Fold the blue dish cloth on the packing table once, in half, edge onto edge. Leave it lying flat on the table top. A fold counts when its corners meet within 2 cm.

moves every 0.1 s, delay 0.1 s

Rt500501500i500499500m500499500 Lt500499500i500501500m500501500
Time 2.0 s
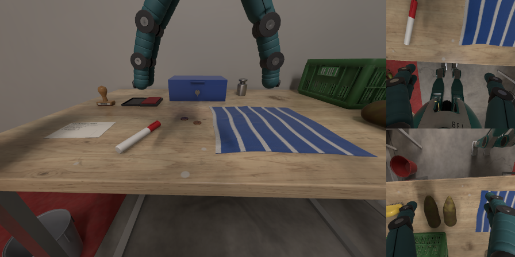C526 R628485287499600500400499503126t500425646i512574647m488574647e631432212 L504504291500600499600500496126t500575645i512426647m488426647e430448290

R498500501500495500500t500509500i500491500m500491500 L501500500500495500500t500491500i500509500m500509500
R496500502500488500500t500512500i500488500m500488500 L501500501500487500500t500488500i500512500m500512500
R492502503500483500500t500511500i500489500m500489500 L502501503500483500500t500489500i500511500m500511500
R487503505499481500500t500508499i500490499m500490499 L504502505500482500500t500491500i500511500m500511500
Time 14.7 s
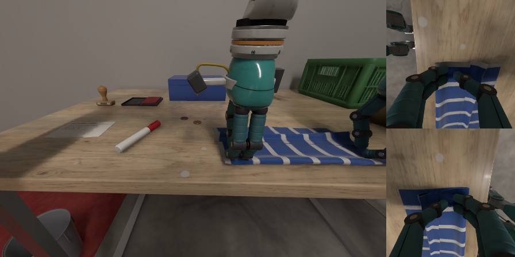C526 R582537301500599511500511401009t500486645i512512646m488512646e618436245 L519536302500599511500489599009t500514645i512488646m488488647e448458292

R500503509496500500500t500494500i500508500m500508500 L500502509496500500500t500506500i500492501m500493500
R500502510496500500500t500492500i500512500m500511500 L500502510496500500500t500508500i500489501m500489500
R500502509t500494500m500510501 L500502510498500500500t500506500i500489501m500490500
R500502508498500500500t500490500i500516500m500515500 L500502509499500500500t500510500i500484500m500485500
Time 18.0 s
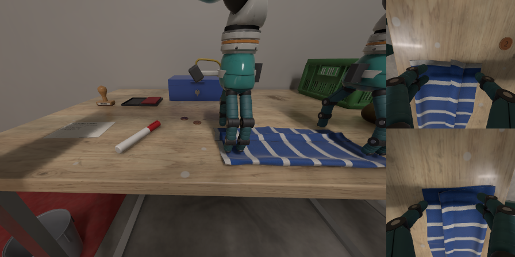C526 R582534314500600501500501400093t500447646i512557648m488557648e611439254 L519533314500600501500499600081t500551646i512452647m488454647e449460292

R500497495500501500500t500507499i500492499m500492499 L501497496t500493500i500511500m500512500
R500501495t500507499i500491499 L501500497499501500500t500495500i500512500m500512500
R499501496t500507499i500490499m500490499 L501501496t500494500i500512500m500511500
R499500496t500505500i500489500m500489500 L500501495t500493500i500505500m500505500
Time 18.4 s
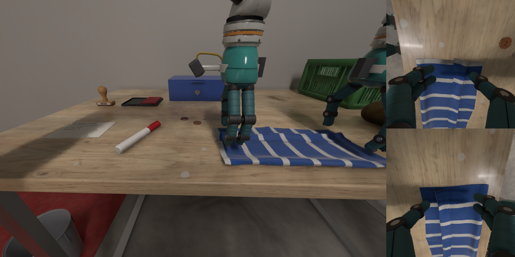C526 R582533312500600501499501400079t500453645i512549647m488550647e612438253 L520532312500600500501500600060t500543646i512465647m488467647e449460292

R499500495499501500500t500504500i500488500m500489500 L500501496t500489500i500505500m500504500
Rt500504500i500488500m500488500 L500500498t500496500i500501500m500501500
Rt500506500i500488500m500488500 L500500499t500497499i500505499m500505499
Rt500507500i500495500m500489500 Lt500496500i500502500m500501500
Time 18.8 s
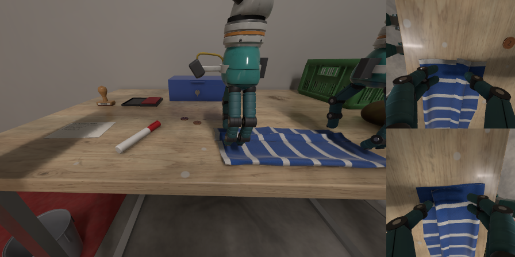C526 R582533310500600500498500400061t500458645i512535647m488536647e612438253 L519532311500600500501500600049t500536646i512469647m488471647e449460292

R500500500t500511500i500495500m500495500 Lt500497500m500501500
Rt500501500i500499500m500499500 Lt500499500m500499500
Rt500504499i500494499m500496499 Lt500499500i500501500m500501500
Rt500504500i500497500m500498500 Lt500495499i500504499m500503499
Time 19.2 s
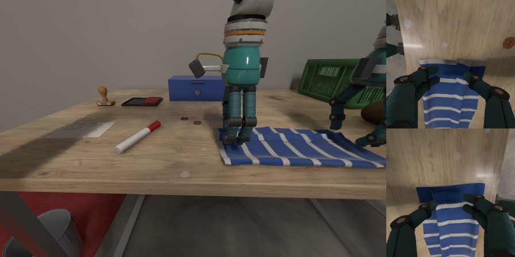C526 R582533310500600500498500400050t500464645i512531647m488531647e612438253 L519532311500600500501500600045t500533646i512471647m488472646e449460292

Rt500504500i500499500 Lt500497500i500501500m500499500
Rt500506500i500497500m500496500 Lt500497500i500502500m500501500
R500500499t500501500i500499500m500499500 L500501499t500500501i500498500m500498500
R500501497t500504499i500496499m500497499 L500501498i500499500m500498500
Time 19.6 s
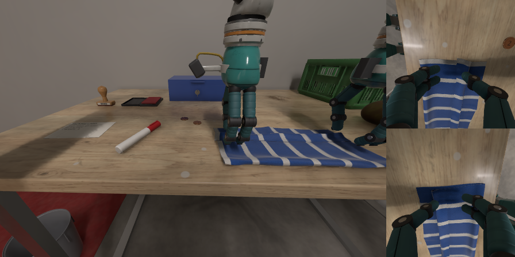C526 R582533310500600500498500400041t500470645i512528646m488527647e612438253 L520532311500600500501500600040t500530645i512472646m488473646e449460292

R500502495t500500501i500501500m500502500 L501502496
R500502494499501500500m500502500 L501502496499501500500
R500502494t500499501 L501502496t500500499
R500502494 L501502496
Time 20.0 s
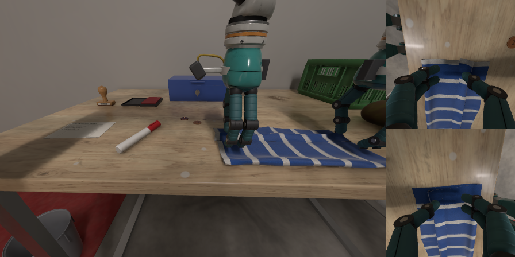C526 R582534308500600499497499400041t500470646i512528646m488528646e613438252 L520533309500600499502501600042t500530646i512471646m488471646e449460292

R500503495 L501503496
R500505497 L500505498
R500507499 L500507500
R499507501 L500508500
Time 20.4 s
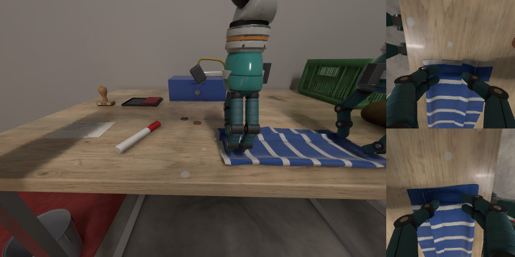C526 R582535306500600499497499400042t500470646i512529646m488529646e613438252 L520535308500600499502501600042t500530645i512471646m488471646e449461292

R500507501 L500507500
R500507500 L500506500
R500505501t500497499i500503500m500503500 L500505501t500503500i500496500m500497500
R500504502t500496499 L500504503
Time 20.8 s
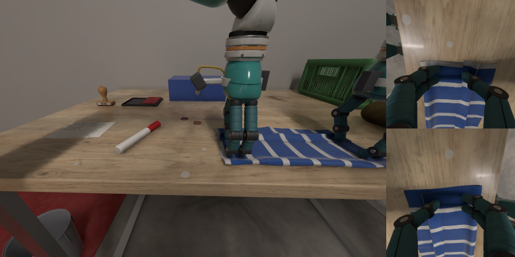C526 R582538307500600499497499400042t500470645i512529646m488529646e613439253 L520537308500600499502501600042t500530645i512471646m488470646e450463293

R500503504t500492500i500506500m500506500 L500504505t500507501i500492501m500495501
R500503505t500491501i500506501m500507501 L500503506t500508501i500492501m500495501
R500503506t500489501i500509501m500510501 L500503506t500512501i500490501m500492501
R500503505t500489501i500508501m500509501 L500504505t500512500i500491500m500493500
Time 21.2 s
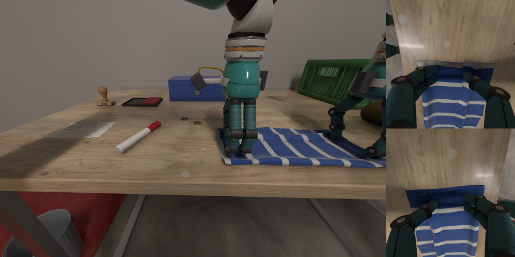C526 R582538309500600499497499400054t500464645i512535647m488535646e612439254 L520537310500600499502501600054t500535645i512465646m488464647e450463293

R500503504t500490500i500507500m500507500 L499504504t500510500i500492500m500494500
Rm500506500 Lt500508500
Rm500504500 Lt500505501m500497500
R501503500t500501500i500499500m500499500 Lt500499501i500500501m500501500
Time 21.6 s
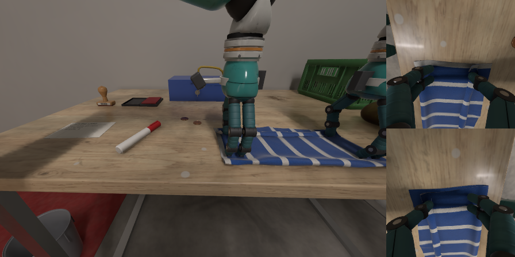C526 R582538310500600499498499400066t500457645i512540646m488540646e611439255 L520537311500600499502501600067t500544645i512460646m488460646e450463293

Rt500507500i500495500m500495500 Lt500492500i500504500m500505500
Rt500508500 Li500505500
Ri500495500m500495500 Lt500492499
Rt500505500i500496500m500496500 Lt500494500i500505500m500504500
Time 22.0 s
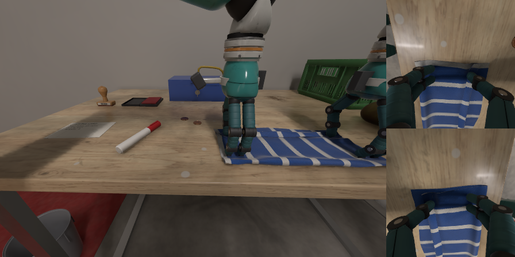C526 R582538310500600499497499400057t500462645i512537646m488537646e611439255 L520537311500600499502501600058t500538645i512463646m488463646e450463293

hold
Rm500497500 Lt500498500
hold
Rt500501500 Lm500502500
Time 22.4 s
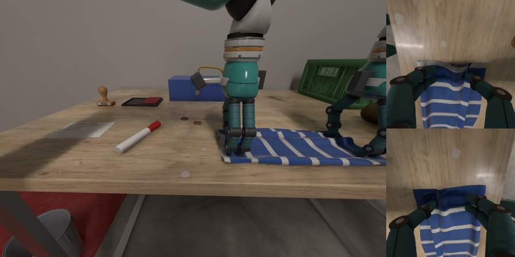C526 R582538310500600499497499400054t500464645i512535646m488535646e611439255 L520537311500600499502501600053t500536645i512466646m488465646e450463293

hold
Rm500499500
Lm500501500
R501503501t500499500i500501500m500501500 L500504502t500501500i500499500m500499500
R501503503t500498500i500502500m500502500 L500504504t500502500i500498500m500498500
R501503504t500490500i500510500m500509500 L499503505t500510501i500490501m500491501
R501503505t500495501i500503501m500503501 L499503506t500505501i500496501m500497501
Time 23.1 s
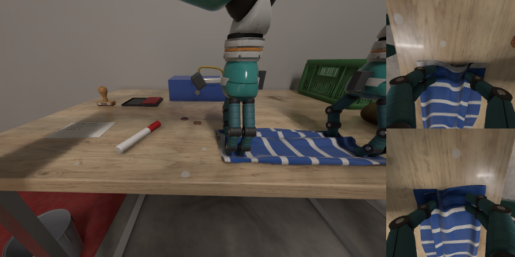C526 R582538310500600499497499400055t500464645i512536646m488537646e611440255 L520537312500600499502501600055t500536645i512464646m488463646e451463293

R500503505t500487501i500511501m500511501 L500503505t500513500i500488500m500489500
R500503504t500494501i500506501m500506501 L500504504t500506500i500494500m500495500
R501503504t500484500i500514500m500514500 L499504505t500515499i500485500m500486499
R501503504t500490499i500509499m500509499e501505501 L499504504t500508500i500491501m500492500
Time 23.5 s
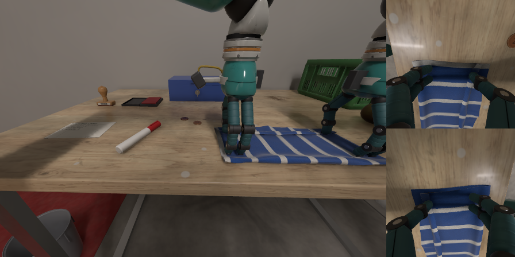C526 R582538312500600499497499400071t500456646i512544647m488544647e610440256 L520537314500600499502501600073t500546645i512456646m488456647e451463293

R501503504501500500500t500480498i500517498m500517498e502506501 L500503504501501501500t500516499i500483500m500484499
R500503504t500485498i500513498m500510498e501504501 L500503504t500503500i500489499m500491499
R500502503501500500500t500481498i500518498m500513499e501503501 L500503503502500500500t500506500i500483498m500485498
R500501503502500500500t500491499i500510499m500501501 L500501503t500499501i500490499m500492499
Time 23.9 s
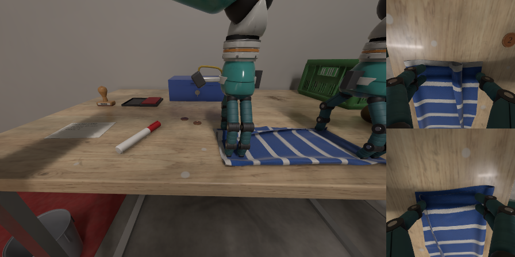C526 R582538314500600500497500400102t500439644i512557646m488559645e610442256 L520537316500600499503501600099t500558645i512442646m488442646e452463292

R500498503t500496501i500512499m500503501 L500498503503500500500t500504501i500488499m500489499
R500494502501500500500t500505501i500506499m500499501 L500494503t500502500i500495499m500500501
R500490502501500500500t500504502i500501501m500502501 L500491502t500505500i500498500
R500488502i500495502m500501501 L500488502i500505501m500505501
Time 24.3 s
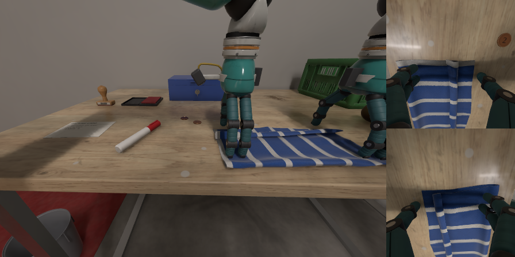C526 R582536315500600502497502400114t500435645i512570645m488563646e611440255 L520535317500600502503498600112t500561646i512430645m488433646e451462292

R500486501i500494502 L500486501i500506502m500503501
R500486500i500495501m500499500 L500486500
R500491500 L500491500i500503501
Li500502500
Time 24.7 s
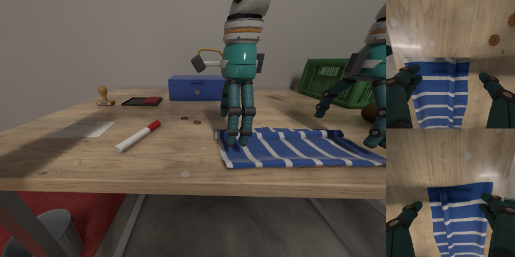C526 R582530316500600502497502400111t500436646i512564647m488563647e611438254 L520529317500600502503498600111t500564646i512436647m488436647e451459292

hold
hold
R499501499t500502500i500496500m500497500 L501501498t500498500i500503500m500503500
R498501498t500510500i500488500m500489500 L501501496t500489500i500511500m500512500
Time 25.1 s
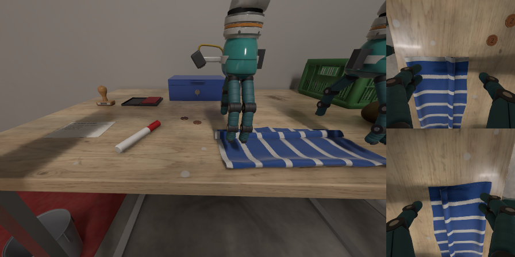C526 R582529316500600502497502400109t500436646i512563647m488562647e611438254 L520529317500600502503498600109t500564646i512438647m488437647e451459292

R498501498501499500500t500510500i500488500m500489500 L502501496501499500500i500512500
R499502498t500509500i500488500m500489500 L502501497t500491500i500512500m500512500
R499502497t500506500i500488500m500489500 L502502496t500494500i500512500m500512500
R498501497t500505500i500488500m500488500 L501502496t500496500i500512500m500512500
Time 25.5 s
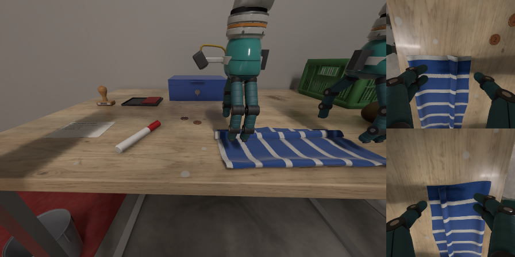C526 R581530314500600503498503400085t500447646i512548647m488549647e612438253 L521529315500600503502497600084t500553646i512452647m488451647e451458292

R498501498501500500500t500506500i500488500m500488500 L501502496t500495500i500512500m500512500
R498501498t500507500i500488500m500488500 L502501496501499500500t500493500i500512500m500512500
R498501497t500509500i500488500m500488500 L502501495t500491500i500512500m500512500
R498501497500499500500t500509500i500488500m500488500 L502501496t500491500i500512500m500512500
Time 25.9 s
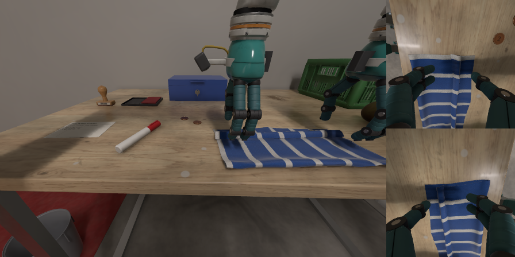C526 R580530313500600504498504400063t500454646i512534647m488535647e612437253 L522530313500600504501496600063t500546646i512466647m488465647e452458292

R498502498501499500500t500509500i500488500m500488500 L501501496t500491500i500512500m500512500
R498502498t500511500i500490500m500489500 L502501496501500500500t500489500i500510500m500511500
R498501497t500512500i500495500m500494500 L502501496t500488500i500505500m500505500
R499501497500499500500t500513500i500496500m500495500 L502502496t500488500i500504500m500504500
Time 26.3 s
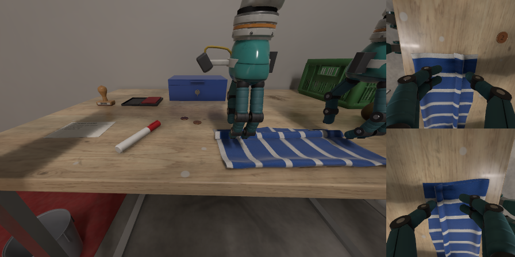C526 R579531312500600505499505400039t500467646i512522647m488523647e612437252 L523530312500600505501495600039t500533646i512478647m488478647e452458292

R499501497t500506500i500499500m500499500 L501502496500499500500t500491500i500501500m500501500
R498501497501500500500t500504498i500496499m500495499 L501501496t500497499i500504499m500505499
R498501498501500500500t500504500i500499500m500499500 L502501496501499500500t500496500i500501500m500501500
R498501498t500504499i500498499m500498499 L502501496t500497499i500502499m500502499
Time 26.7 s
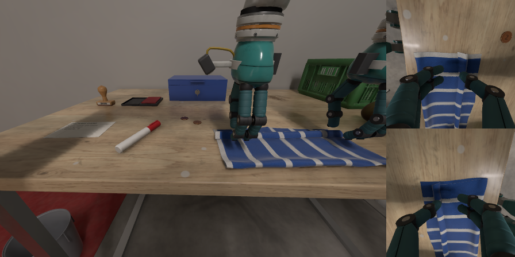C526 R579531311500600506500506400028t500475645i512520646m488519646e613437252 L523531310500600506499494600028t500526646i512480646m488481646e452458292

R498502497500499500500t500506499i500497499m500497499 L502501496t500493498i500503499m500503499
R498502497501499500500t500502500i500501500m500501500 L502502496t500499500i500500501m500499500
R499506499t500502500i500499500m500499500 L501506497501500500500t500497499i500502500m500502500
R500510500501500500500t500500501i500502501m500502501 L500510499502500500500t500501501i500498501m500498501
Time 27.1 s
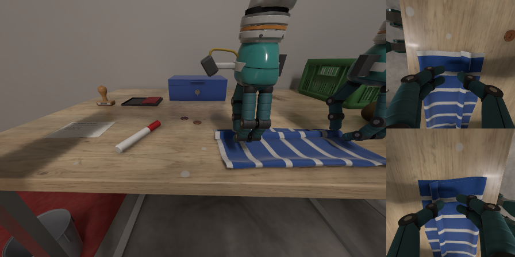C526 R578532310500600507501507400023t500479645i512519646m488519646e613437252 L524532309499600507499493600023t500522645i512481646m488481646e453458292

R500511501501500500500 L500511502
R500509503e500506503 L500509503
R500505505 L500506504
R500502505 L500502506
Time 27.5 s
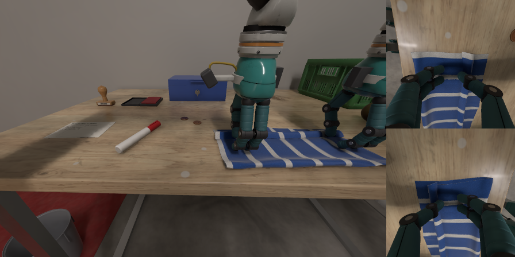C526 R578536311500600508501508400024t500479646i512520646m488520647e612439253 L524536310499600508499492600025t500522645i512480647m488480647e453460292

R500501506 L500501506
R500500506501500500500 L500500506501500500500
R499500506502500500500 L500500506
R500500505502500500500 L500499505502500500500
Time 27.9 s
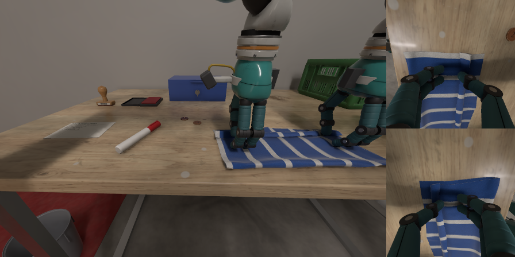C526 R578537314500600509501509400024t500479646i512520647m488520647e611439254 L524536312499600509499491600025t500522645i512480647m488480647e454461292

R500500505503500500500 L500500505503500500500
R500500505503500500500 L500500505503500500500
L500500503502500500500
hold
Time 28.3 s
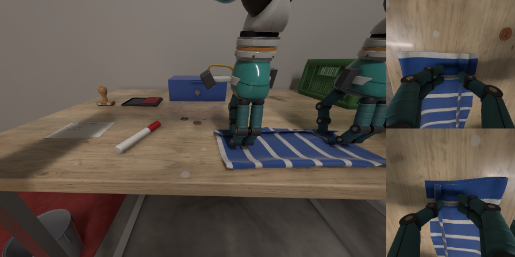C526 R578537316500599512501512401024t500479646i512520647m488520647e611439254 L524536314499599512499488599025t500522645i512480647m488480647e454460292

hold
hold
R500500502503500500500t500504500i500497500m500497500 L500500502503500500500t500496500i500504500m500503500
R500500504506500500500t500503499i500498499m500497499 L500500504506500500500t500498499i500502499m500502499
R501500505508500500500t500506498i500496499m500495499 L500499504507500500500t500494499i500505499m500505499
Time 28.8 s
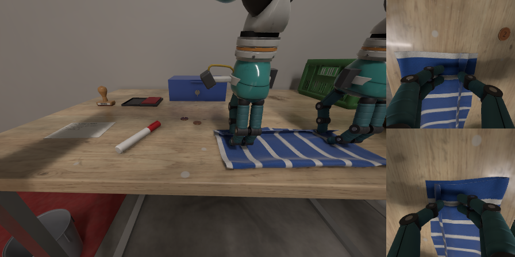C526 R578537317500599515501515401021t500480646i512519647m488519647e612439254 L524536315499599516499484599022t500520645i512481647m488481647e454460292

R501500505508500500500t500505498i500496499m500495499 L500500504508500500500i500504499m500505499
R500500504509500500500 L500500504510500500500t500496499
R500501503511500500500 L500500504511500500500t500497499i500503499m500503499
R500500503512500500500t500502500i500498500 L500499504511500500500t500497499i500503499m500502499
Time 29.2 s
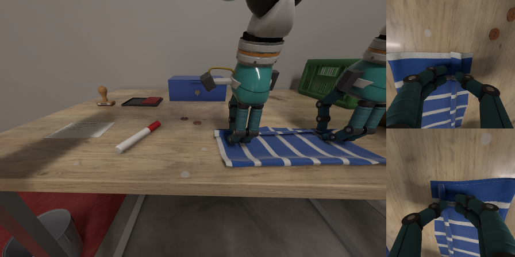C526 R578537319500596528501528404012t500486644i512515645m488514646e614438251 L524536317499596529499471596013t500516644i512485646m488486646e454457291

R500500504511500500500m500499500e507502494 L500500503510500500500i500502500m500502500
R500500504512500500500t500502500i500498500m500499500 L500500503512500500500t500501502i500500502m500500502
R500500503512500500500m500498500 L500500503512500500500t500499502i500502502m500501502
R499499502508500501500t500502500i500498500 L501499502508500500500i500503501m500503501
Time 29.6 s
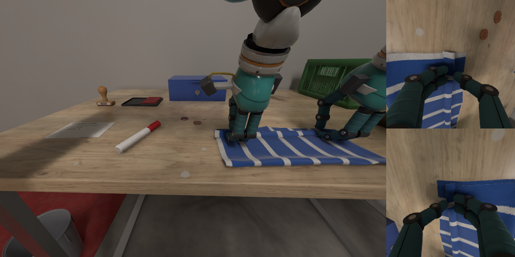C526 R578536321500589545501545411009t500487644i512513645m488513646e617439249 L524536319499589545499455589010t500514645i512487646m488487646e455456291

Rm500498500 Lt500501500i500501500m500501500
Rt500502500i500498500 Lt500496499i500504499m500504499
Rt500497502i500502501m500501501 Lt500499500i500501500m500501500
Ri500502501 Lt500496499i500503499m500503499
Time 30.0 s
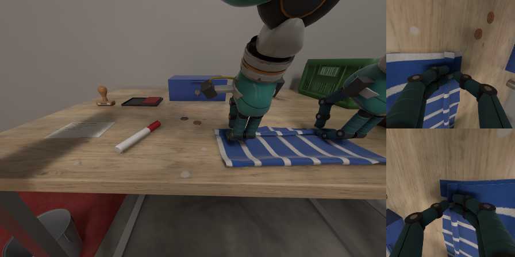C526 R578536321499587549500549413006t500489644i512512646m488511646e617439248 L524536319499587549499451587005t500512645i512490646m488490646e456456291

Rt500501500i500499500m500498500 Lt500496499i500504499m500504499
Rt500500501i500500501m500501500 L500500500t500499500i500499500m500500501
Rt500503499i500498499m500498499 Li500499501m500499501
Rt500504498i500497499m500497499 Li500498501
Rt500501500i500499500m500501500 Lt500501501m500499500
